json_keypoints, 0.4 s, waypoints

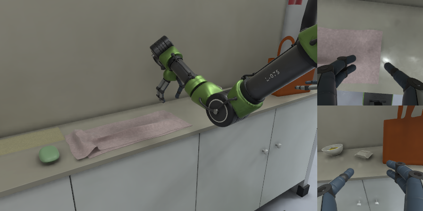R 480 -430 112, 97 0 -24, 0 -100 0, 72, tips 0 -45 145, 12 44 147, -12 44 147. L 712 206 110, 24 0 -97, 0 -100 0, 62, tips 0 40 145, 12 -39 147, -12 -38 146. Camera -109 766 436, 80 -49 -35, -53 -85 -1
{"right": {"points": [363.1, -430.4, 140.9, 479.6, -384.4, 112.3, 479.7, -476.1, 112.1], "thumb": [0.0, -44.8, 145.1], "index": [11.5, 43.7, 146.6], "middle": [-11.5, 44.2, 146.7]}, "left": {"points": [683.2, 205.6, 226.2, 712.3, 165.0, 109.8, 712.3, 246.7, 109.9], "thumb": [0.0, 40.1, 145.3], "index": [11.5, -39.0, 146.6], "middle": [-11.5, -38.5, 146.3]}}

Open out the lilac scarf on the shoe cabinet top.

{"right": {"points": [363.1, -430.3, 140.9, 479.6, -384.3, 112.4, 479.7, -476.0, 112.2], "thumb": [0.0, -45.0, 145.1], "index": [11.5, 43.5, 146.7], "middle": [-11.5, 43.9, 146.8]}, "left": {"points": [688.3, 209.6, 134.5, 713.6, 173.6, 15.5, 713.5, 255.8, 19.1], "thumb": [0.0, 39.7, 145.1], "index": [11.5, -39.8, 146.4], "middle": [-11.5, -38.5, 146.1]}}
